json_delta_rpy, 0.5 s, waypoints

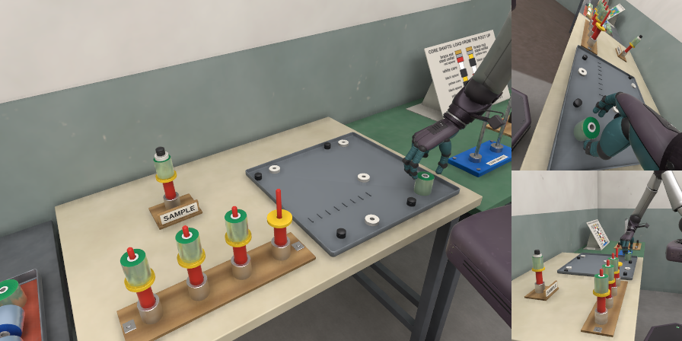R 417 22 68, 0 0 -100, 9 100 0, 54, tips 15 12 124, 24 81 125, 6 82 126, -10 40 66, -21 39 59. Base. Camera -308 597 628, 83 -14 -53, -21 -97 -7

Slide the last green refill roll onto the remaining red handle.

{"arm": {"position": {"x": -0.2, "y": 1.3, "z": -25.1}, "rotation": {"roll": -0.1, "pitch": 0.0, "yaw": 0.0}, "thumb": {"thumb_x": 0.1, "thumb_y": 0.1, "thumb_z": 0.0}, "index": {"index_x": 0.0, "index_y": -0.1, "index_z": 0.0}, "middle": {"middle_x": 0.0, "middle_y": 0.7, "middle_z": 0.0}, "ring": {"ring_x": -0.1, "ring_y": 0.0, "ring_z": 0.0}, "little": {"little_x": 0.2, "little_y": -0.1, "little_z": -0.1}}}
